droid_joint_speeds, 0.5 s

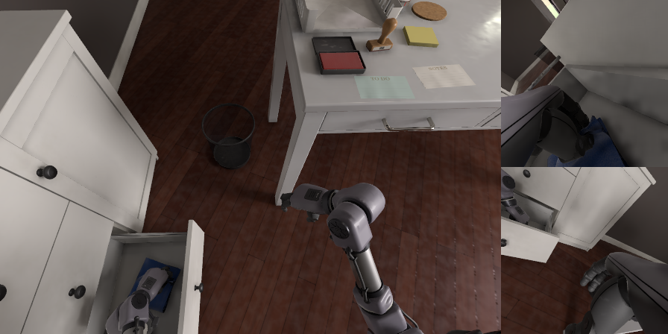R joints -11 10 139 30 -94 -24, 355 -223 487, 0 0 -100, 76 64 0, 60, tips 15 9 125, 24 84 125, 5 84 125, -11 40 66, -27 37 60. L joints -10 11 78 51 -41 -68, 354 278 166, 8 0 -100, -76 65 -6, 1, tips 16 -40 122, 21 -57 125, 5 -55 124, -12 -43 56, -28 -40 51. Torso joints 50. Base. Head -20 62. Camera 221 -22 1145, 44 -16 -88, -34 -94 0

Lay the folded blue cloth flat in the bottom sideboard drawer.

[0.00, 0.00, 0.00, 0.00, 0.00, 0.00, 0.37, 0.000, 0.000, 0.000, 0.000, 0.000, 0.000, 0.000, 0.000, 0.000, 0.000, 0.000, 0.000, 0.000, 0.000, 0.000, -0.09, 0.01, 0.14, -0.19, -0.24, -0.18, 1.00, 0.000, 0.000, 0.000, 0.000, 0.000, 0.000, 0.000, 0.000, 0.000, 0.000, 0.000, 0.000, 0.000, 0.000, 0.000, 0.000, 0.000, 0.000, 0.000, 0.00, 0.00]
